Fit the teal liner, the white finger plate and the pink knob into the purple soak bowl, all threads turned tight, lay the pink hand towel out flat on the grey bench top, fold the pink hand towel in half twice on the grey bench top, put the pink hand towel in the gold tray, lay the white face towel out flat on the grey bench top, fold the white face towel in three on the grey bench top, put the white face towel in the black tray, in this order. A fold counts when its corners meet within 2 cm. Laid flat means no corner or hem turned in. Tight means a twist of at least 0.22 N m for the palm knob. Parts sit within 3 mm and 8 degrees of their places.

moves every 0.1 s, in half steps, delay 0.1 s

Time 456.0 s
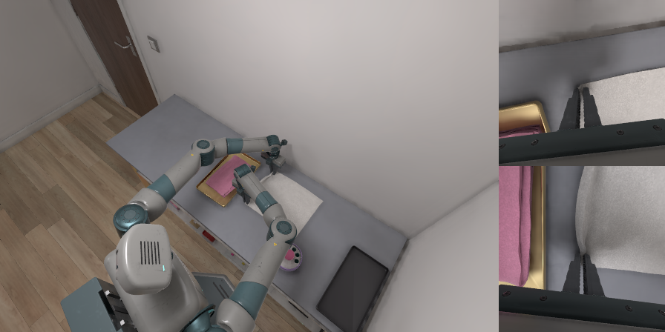C555 R493819412504600496577495436007e526741337 L531818457507600501576495436007e445737433

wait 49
R506490492503500502500 L505490493502500501500
R510478490505500503500 L507478490505500503500
R519462484507500505495 L514464483507500505500
R523452482508500506500 L522454476511500505495
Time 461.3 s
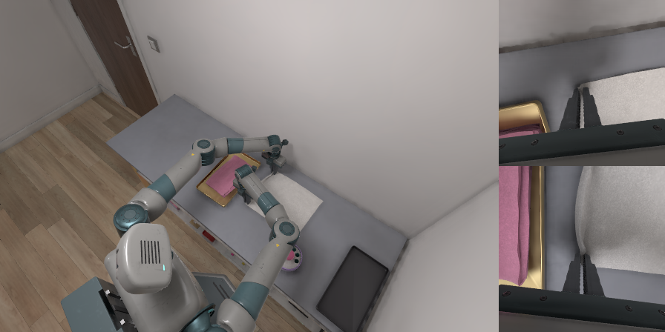C555 R494816410503600499577497436005e530740335 L533816456506600503576498435007e446735433

R529450476510500507500 L529450472511500505500
R530456470510500507500 L533452470511498505500
R534462468509500508500 L537460467510498507500
R538466466507500507500 L538464466510498507500
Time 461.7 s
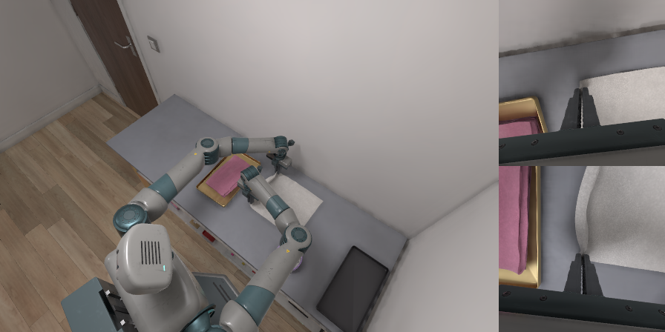C555 R500808406499600505577504436004e541737328 L538808451503600510577504436004e453731430

R542470464507500507500 L542472464510500507500
R545474460507500507500 L544478465511500505500
R546484459509500508500 L546484461511498505500
R547492457510500507500 L543490462511498505500
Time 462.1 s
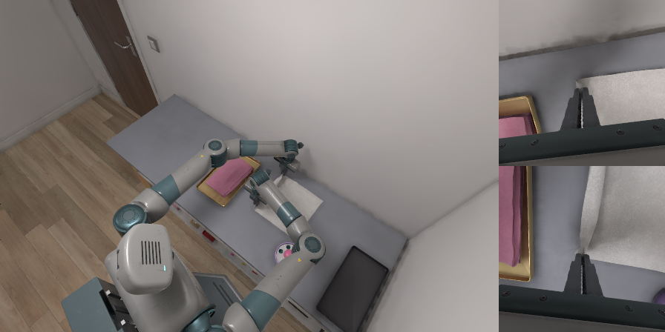C555 R508804400495599509577510437004e551736318 L546804445499599515577510437004e462728423

R547500460510500507500 L545500460513498506500
R549506461510500507500 L545508463513498506500
R545516463510500510500 L543518462513498506500
R541524465510498510500 L540526467513498506500
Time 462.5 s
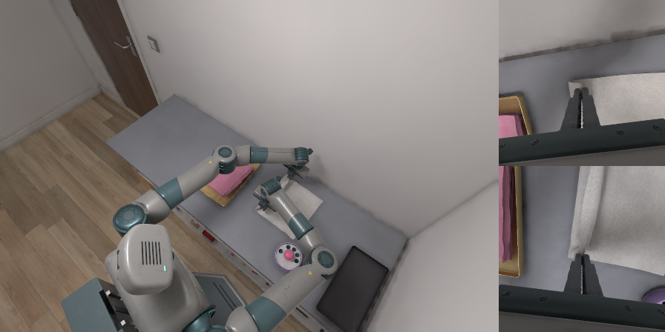C555 R516805393490598515576517438004e559739306 L554806439495598521577517439004e473728413

R532530471509498508500 L532530471513500506500
R525530478508498506500 L525530478512500504500
R516530484508500506500 L515526486510500502500
R510524492 L507520490508498503500
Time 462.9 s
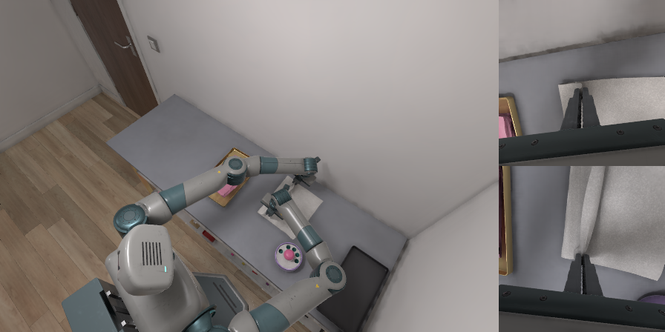C555 R521810389486597520576524439004e563744297 L560811435492596528577524441004e481732402

R505514496 L502512494
R501506498502500501500
hold
hold
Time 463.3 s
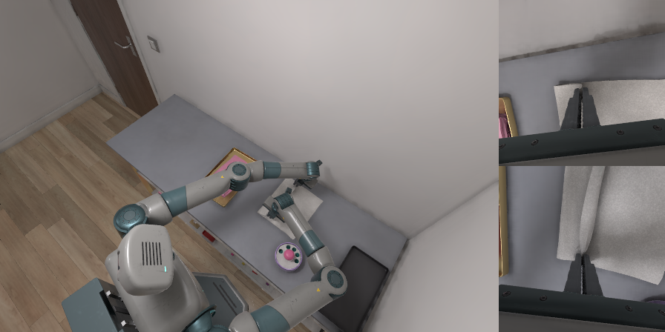C555 R522812389485596522575525439004e564745295 L561813435491595529577526441004e484733398

hold
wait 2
R497498501 L492498497
L491498496
hold
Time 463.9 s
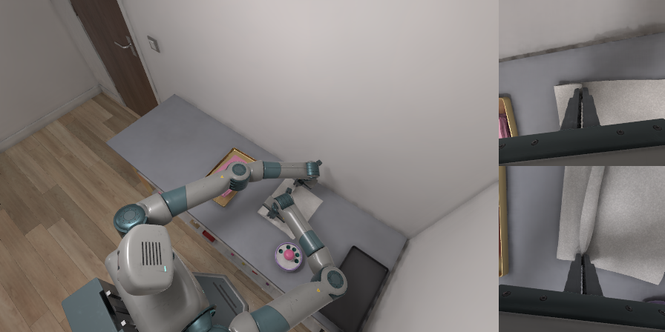C555 R522812389485596522575525439004e564745295 L560813435491595530577526442004e483733399

hold
hold
R493498503 L497496498
R491498503500500500514 L498496496500500500514
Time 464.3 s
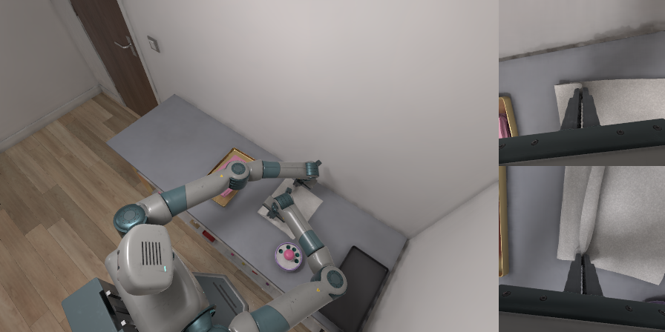C555 R522812389485596522575525439004e563745295 L560813435491595529577526441004e483733399

R496500499498500496500 L502498494498502496500
R505502493495500494524 L505498489496502492521
R510502490492500490500 L509500487492502490500
R512502489492502490513 L510498485492502490513
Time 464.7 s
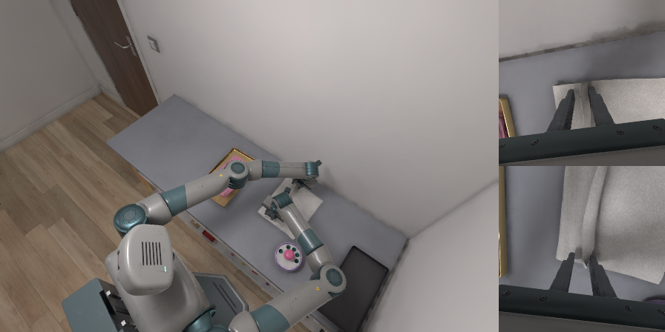C555 R522813389488597519576522439031e563745297 L562813433494596527577522440031e482733401

R514502487491502489500 L510498485491502489500
R514502487491502489513 L512498486491502489513
R512500486491500489500 L512498486491502489500
R512498486491500489513 L511498488492502490513
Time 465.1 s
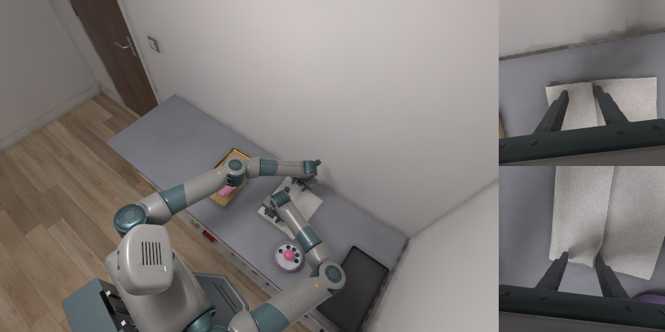C555 R525813387494599514577513437057e562742299 L564813431501598522578514438057e480733404

R512496486491500489500 L510496485492504490500
R511496488492502490500 L509494487492504490500
R507496490495502494500 L505494489493502493500
hold
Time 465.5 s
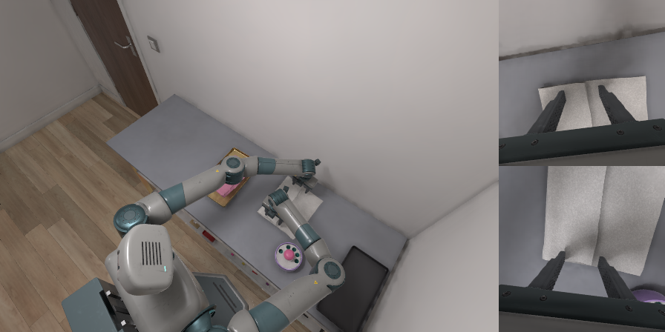C555 R527813385500600509577506436070e562740301 L566813429506598518577507437070e478733407

hold
hold
hold
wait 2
R496488499500500500503 L496486499500500500503
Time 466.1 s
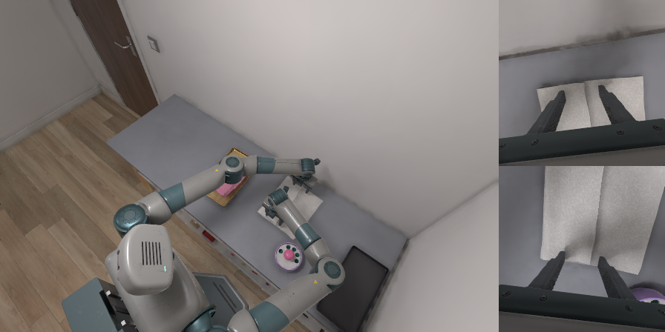C555 R527813384500600509577505436070e562740301 L566813429507598517577505437070e477733407

R494476501500498500488 L493476500499500502488
R492470502498498503500 L488470504498498503500
R489474502495498507475 L481474504497498505478
R486480503494498508500 L477480506494496508500
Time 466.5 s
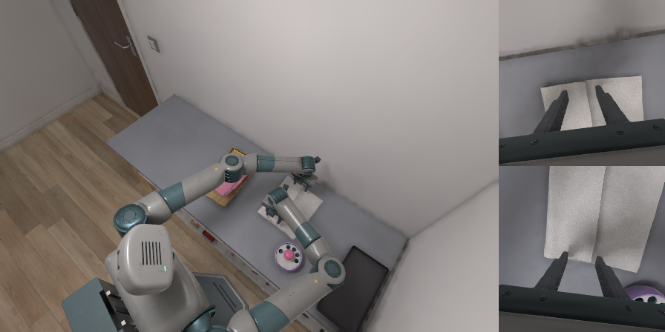C555 R526809385499600508577506437046e562738302 L565809430505599516577506437046e477731408

R486482503494496508500 L477484506494496508500
R489486502 L481488504495498507500
R493492500498498503500
L494494498499500502500
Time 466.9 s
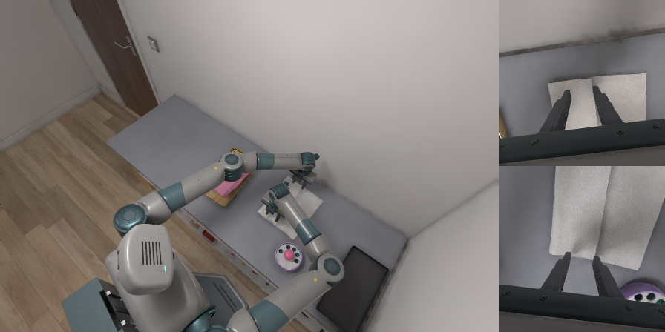C555 R525807385495600505578507438046e561737304 L562807431501599513578507438046e477730408

L497496498
hold
hold
hold
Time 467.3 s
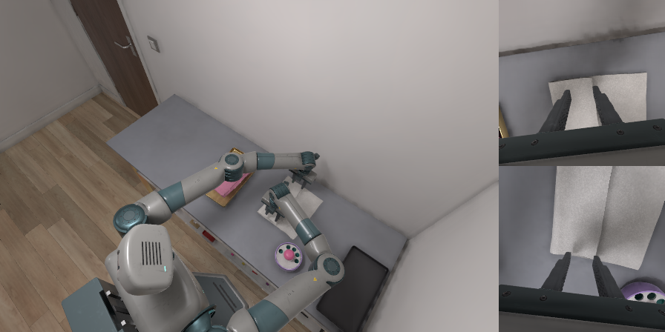C555 R524807385494600505578507438046e561737304 L562807431501599513578507438046e477730408

hold
B501496500
B504484498
R502498497 B507468497
B510455496
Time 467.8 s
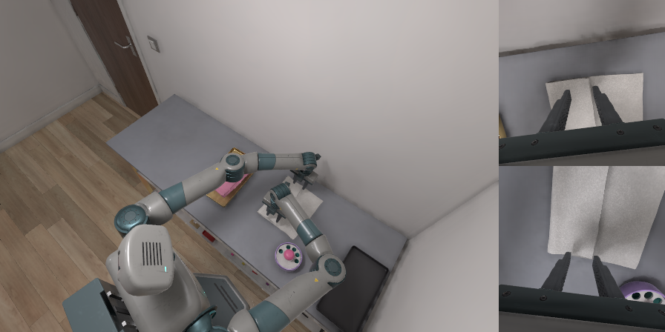C555 R529807382495600504578507438046e566737299 L567807427501599512578507438046e483730403

B511449495
B511451495
B509461496
B506477498
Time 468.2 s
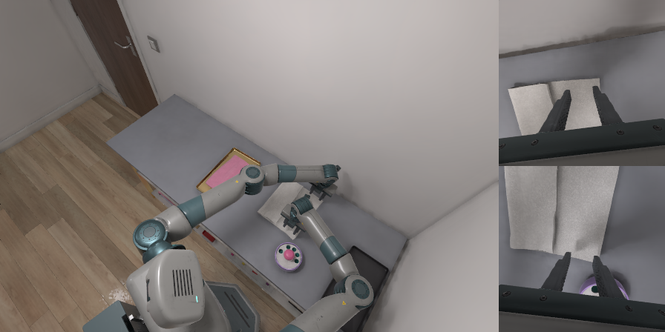C555 R549807366494600505577508437046e583737285 L587807411500599513577508437046e501730390

hold
hold
hold
hold
